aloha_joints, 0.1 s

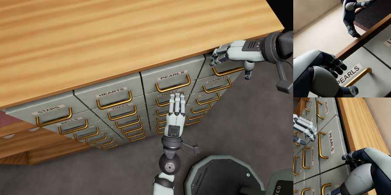R joints 170 43 59 107 82 -29 -33, 416 -240 158, 0 0 -100, 100 0 0, 81, tips 13 -10 103, 18 89 104, 3 89 105, -11 90 102. L joints 98 18 54 98 -58 11 -93, 505 -137 42, 38 -90 -22, -8 21 -97, 37, tips 13 -15 104, 17 -64 105, 4 -64 105, -10 -65 102. Torso joints 680. Camera 466 83 641, 21 -28 -94, -87 -49 -5
[1.707, 0.320, 0.938, 1.719, -1.021, 0.200, -1.616, 0.46, 0.013, -0.015, 0.104, 0.017, -0.064, 0.105, 0.004, -0.064, 0.105, -0.010, -0.065, 0.102, 2.966, 0.756, 1.034, 1.868, 1.434, -0.501, -0.569, 1.00, 0.013, -0.010, 0.103, 0.018, 0.089, 0.104, 0.003, 0.089, 0.105, -0.011, 0.090, 0.102, 0.680]

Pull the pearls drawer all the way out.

[1.686, 0.241, 0.983, 1.570, -0.968, 0.188, -1.536, 0.36, 0.013, -0.020, 0.104, 0.017, -0.059, 0.105, 0.004, -0.059, 0.105, -0.010, -0.060, 0.102, 2.970, 0.746, 1.033, 1.849, 1.439, -0.510, -0.581, 1.00, 0.013, -0.010, 0.103, 0.018, 0.089, 0.104, 0.003, 0.089, 0.105, -0.011, 0.090, 0.102, 0.676]
